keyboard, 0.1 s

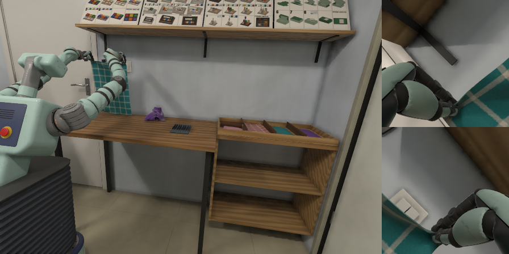R -504 -65 1476, 11 58 81, 7 -81 58, 0, tips 12 34 106, 18 40 105, 4 41 106. L -753 -64 1514, 13 58 80, -10 81 -58, 0, tips 12 -34 105, 16 -41 105, 3 -41 106. Base. Camera 1158, 2 27 96, 100 -6 0

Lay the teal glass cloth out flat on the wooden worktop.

R> a1 f6 s7 k1 L> a1 f6 s7 k1
